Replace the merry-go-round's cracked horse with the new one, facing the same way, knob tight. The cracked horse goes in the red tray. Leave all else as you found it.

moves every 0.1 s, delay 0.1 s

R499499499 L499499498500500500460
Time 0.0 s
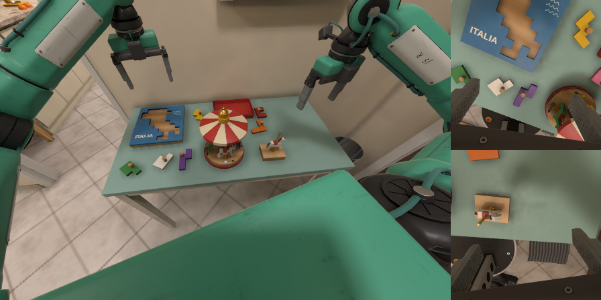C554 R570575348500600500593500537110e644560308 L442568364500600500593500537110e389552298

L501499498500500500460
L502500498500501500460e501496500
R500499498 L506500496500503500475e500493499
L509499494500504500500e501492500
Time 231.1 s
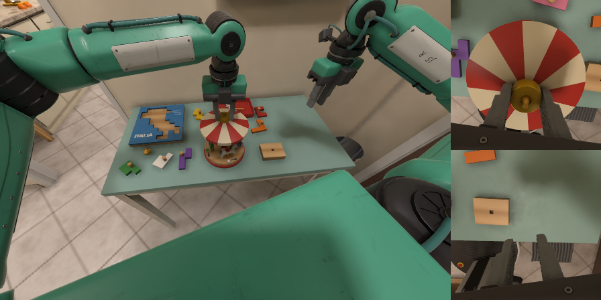C554 R570576348500600500595500532027e645555306 L500585342500600501600500503034e414532305

hold
hold
L500501498500500500514
L500501498500500500512
hold
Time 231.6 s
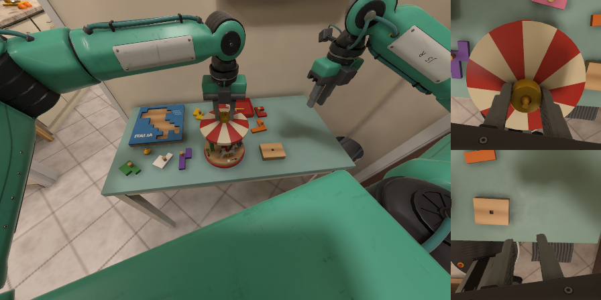C554 R570576348500600500595500532027e645555306 L500585342500600500600500502048e414532305

hold
hold
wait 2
L499498498
L499496498
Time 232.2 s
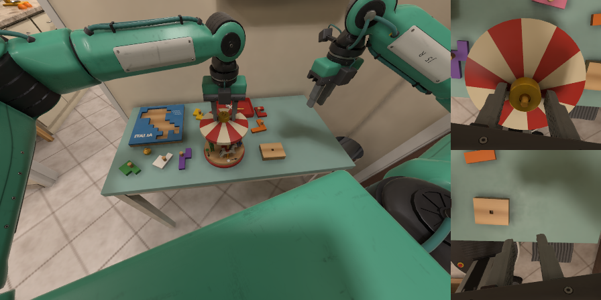C554 R570576348500600500595500532027e645555306 L500585342500600500600500502046e414532305

L500493499
L500491499
L500488499
L499486498
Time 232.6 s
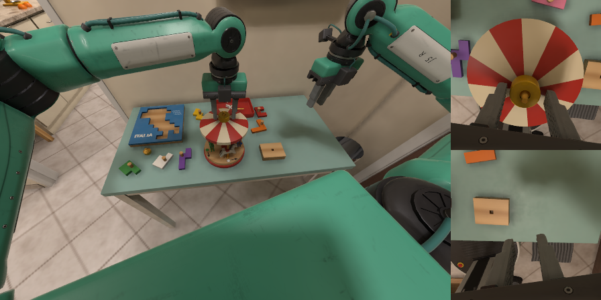C554 R570576348500600500595500532027e645555306 L500582342499600500600501502046e415531305

L499483498500499500500
L499481499
L495480499
L490480499
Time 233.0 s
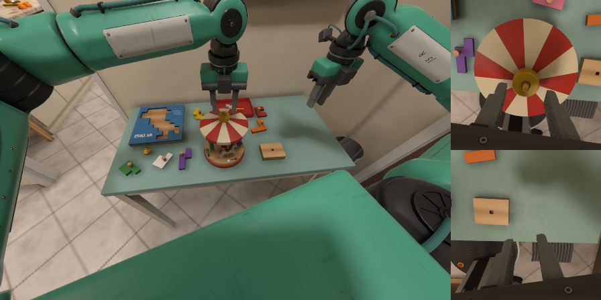C554 R570576348500600500595500532027e645555306 L500575342499600500600501503046e415528304

L481485498
L475493498e480497492
L470498498e476499491
L468500498500499500500
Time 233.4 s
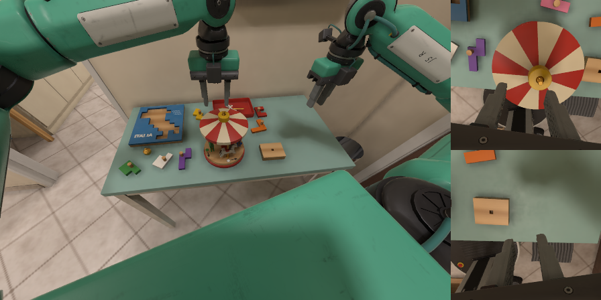C554 R570576348500600500595500532027e645555306 L491570342500600500600500503046e406526301

L466501498
L464501498
L463501498
L462501498500499500500
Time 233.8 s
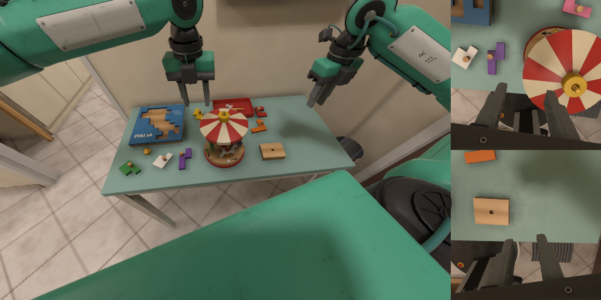C554 R570576348500600500595500532027e645555306 L477571341500600500600500504046e394528296

L461501499
L461503499e474504484
L461506498
L461508497
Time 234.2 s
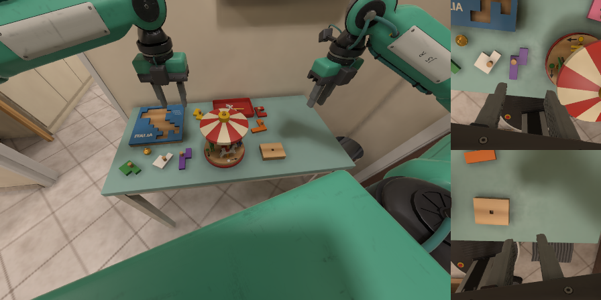C554 R570576348500600500595500532027e645555306 L460572341500600500600500505046e382530288

L461511498500499500500
L462514498
L464517497
L467520497e481510484
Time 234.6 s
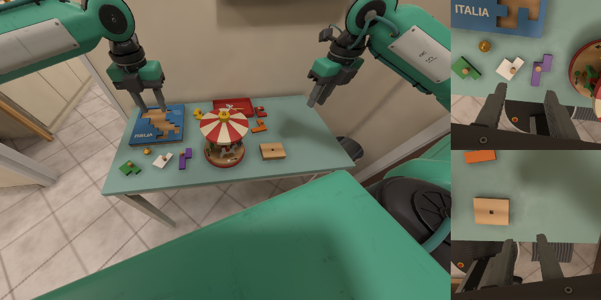C554 R570576348500600500595500532027e645555306 L444578341500600500600500506046e371536281

L470523497e483511485
L473525496500499500500
L475527497
L478527498
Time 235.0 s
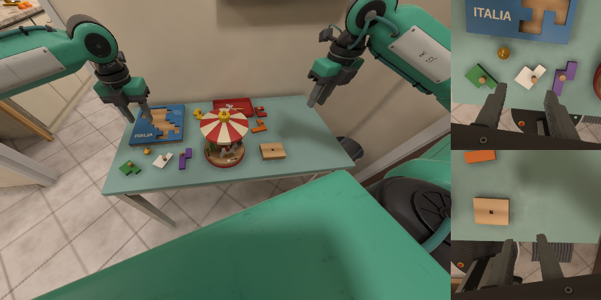C554 R571576348500600500595500532027e645555306 L431588340500600500600500507046e364542274

L481528498
L484528498
L487527499
L490525499501499500500
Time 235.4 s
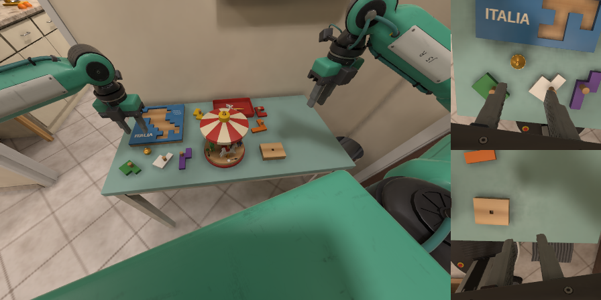C554 R571576348500600500595500532027e645555306 L424601340500600500600500506046e360549271

L492524499e497509497
L494524499
L497522499500500500500
L498520498
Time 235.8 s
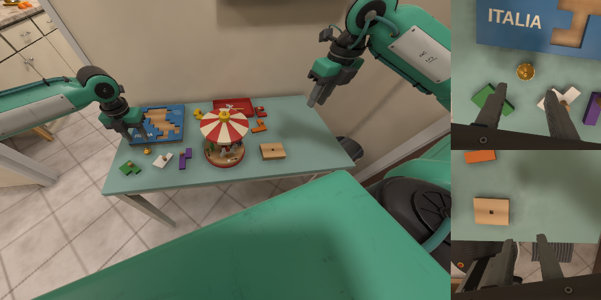C554 R571576348500600500595500532027e645555306 L421612340500600501600500507046e359553270

L499516498
L499513498
L499511498
L499508499500499500500
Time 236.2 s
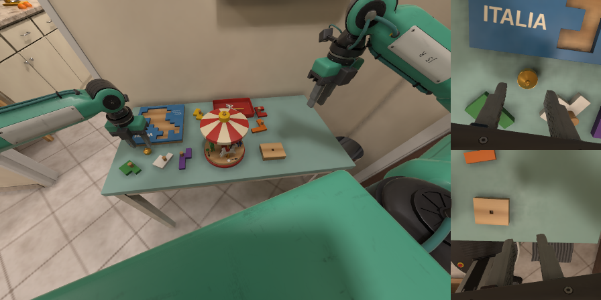C554 R571576348500600500595500532027e645555305 L420619340500600500600500507046e359557270

L499505499
L500504499
hold
hold
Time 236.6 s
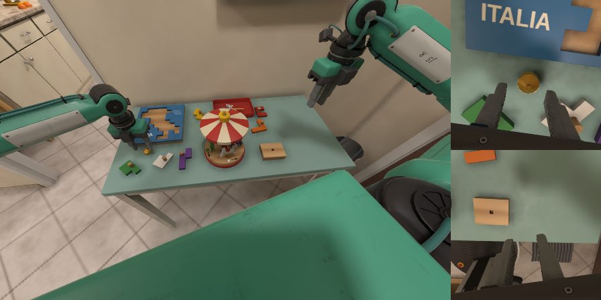C554 R571576348500600500595500532027e645555305 L420621340500600500600500508046e359558270

hold
L499501499500500500493
L499503500
L500505499
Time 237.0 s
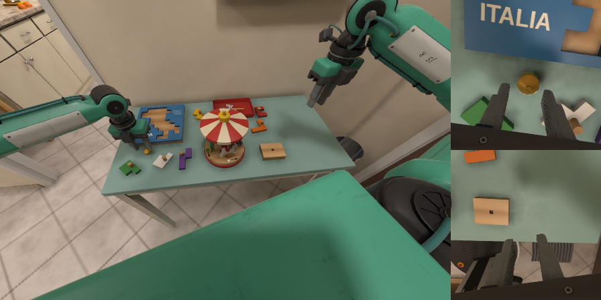C554 R571576348500600500595500532027e645555306 L420622340500600500600500508039e359558270

L500506499
L500508499
L499510500500501500500
L499509500
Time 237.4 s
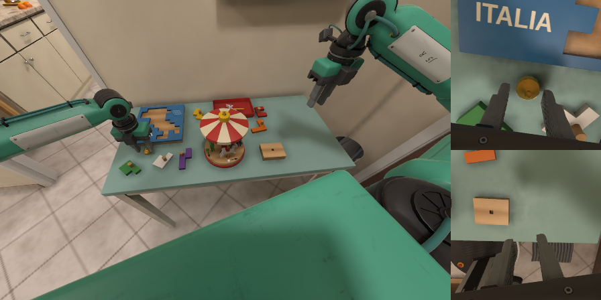C554 R571576348500600500595500532027e645555305 L420626340500600500600500508039e359560270

L500508500
L500506499
L500504499
hold
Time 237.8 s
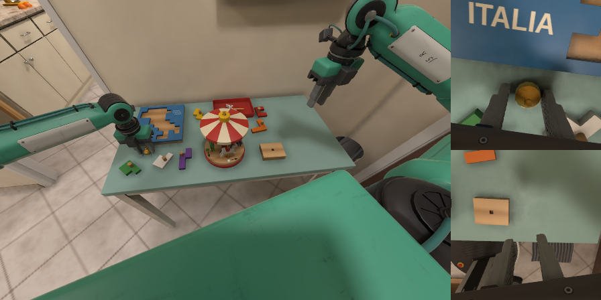C554 R571576348500600500595500532027e645555305 L420629340500600500600500507039e360562271

hold
hold
L501498498501500500492
L502498497
L502499498500500500492
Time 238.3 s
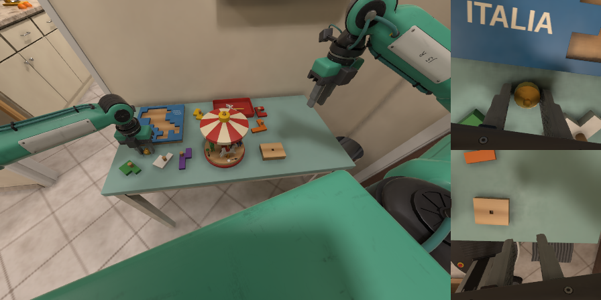C554 R571576348500600500595500532027e645555305 L421629340500600501600500507031e360562270

L500499499500500500492
hold
hold
L500499499500500500492
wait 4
L500497499
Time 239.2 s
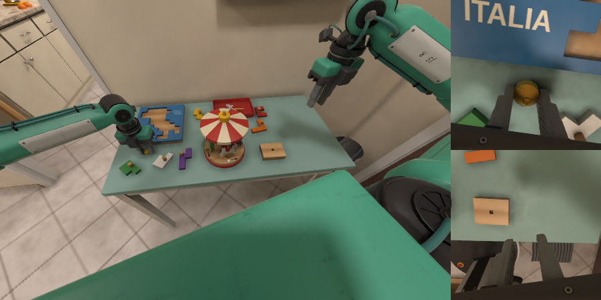C554 R571576348500600500595500532027e645555305 L421629340500600500600500507028e360562271

L500494499e501494502
Re499500502 L499492499
L499490499
L499488499
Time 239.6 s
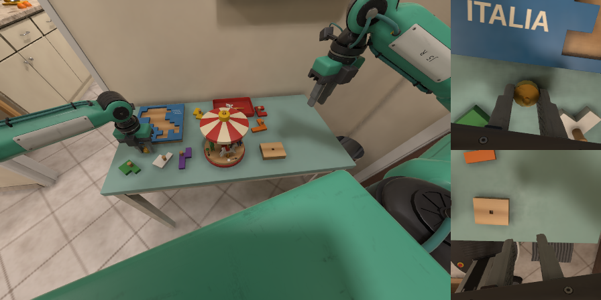C554 R571576348500600500595500532027e645555305 L421626340500600500600500507028e360558271

L500487498
L500484499
L500481499
L500478499
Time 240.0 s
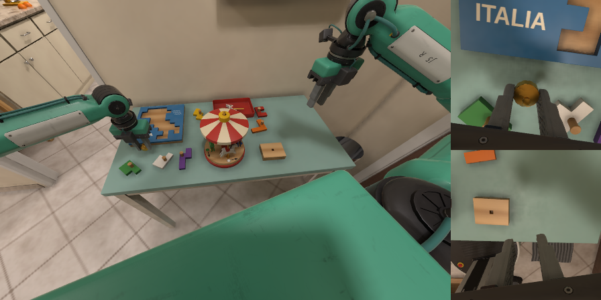C554 R571576348500600500595500532027e645555305 L421620340500600500600500507028e360556270

L501477498500501500500
L502476498
L503474499
L504472499
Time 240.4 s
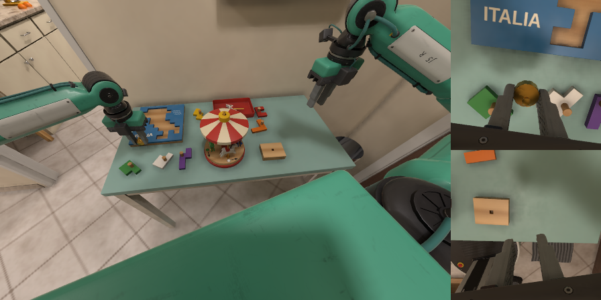C554 R571576348500600500595500532027e645555305 L422609340500600500600500506028e360552271

L506472499
L509470499
L512470499
L514470500500501500500e509482508
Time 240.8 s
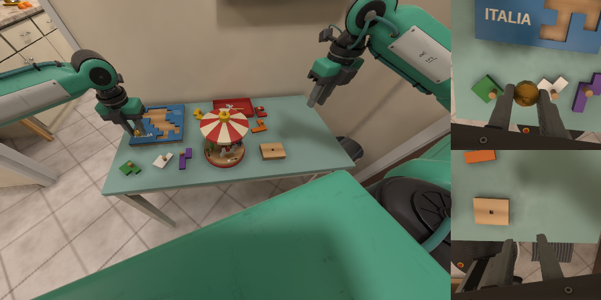C554 R571576348500600500595500532027e645555305 L426597340500600500600500507028e362546272

L516470500e511483510
L518470500e512485511
L522472500e514486513
L524473499e515485513
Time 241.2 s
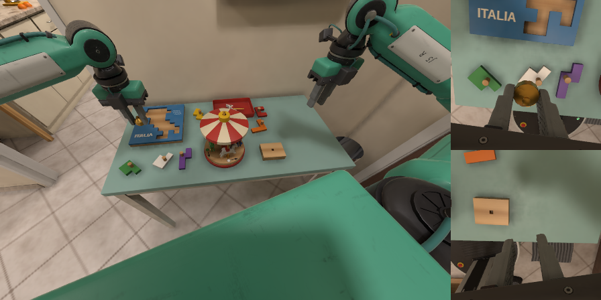C554 R571576348500600500595500532027e645555305 L434585340500600500600500506028e367539277

L526474499
L527476499500501500500
L529480499
L531483499
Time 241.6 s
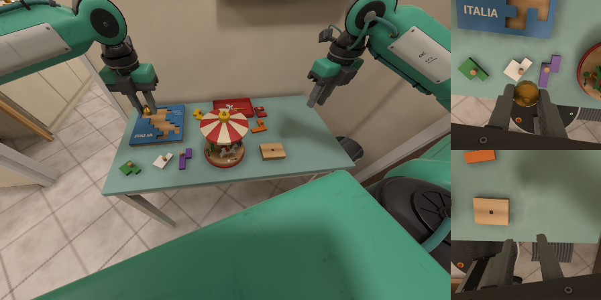C554 R570576348500600500595500532027e645555305 L446575340499600500600501505028e374533283

L533486500
L533488500
L534490500500501499500e524490515
L534492500
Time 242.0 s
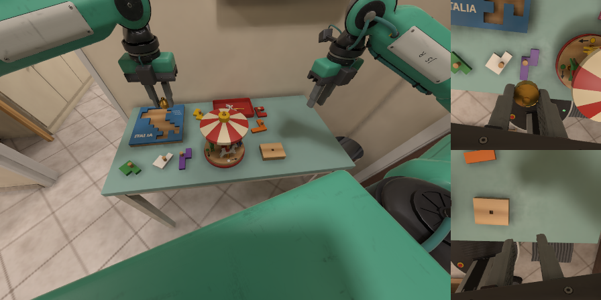C554 R570576348500600500595500532027e645555305 L461570341500600500600500504028e384529290

L533494500
L533495501
L532496501
L530498501501501500500
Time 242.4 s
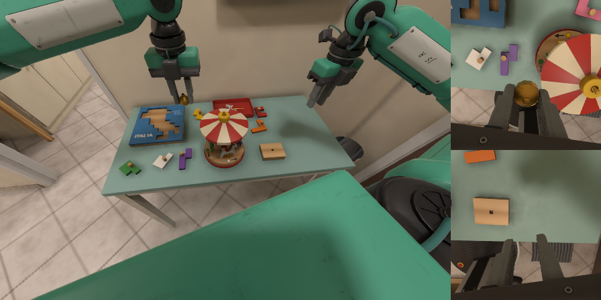C554 R570576348500600500595500532027e645555305 L475569342500600500600500504028e395527296

L528499500
L527499499
L525498499
L524498499e522496507
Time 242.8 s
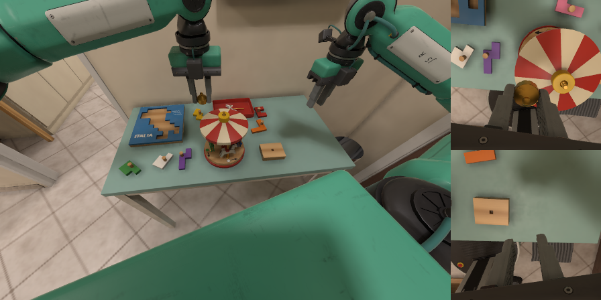C554 R570576348500600500595500532027e645555305 L487569342500600500600500503028e405526300

L522498499e521496506
L519499499e519498506
L516502499
L514505499500501500500
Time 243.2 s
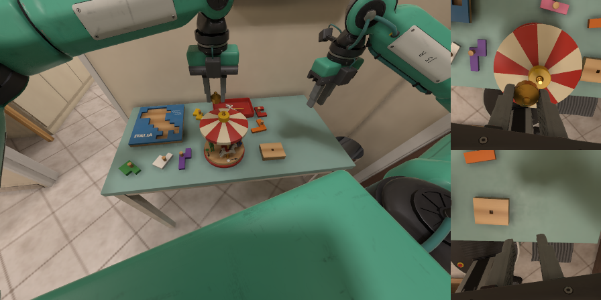C554 R570576348500600500595500532027e645555306 L496569342500600500600500503028e412524302

L510507499
L506508498
L503508498
L501506499
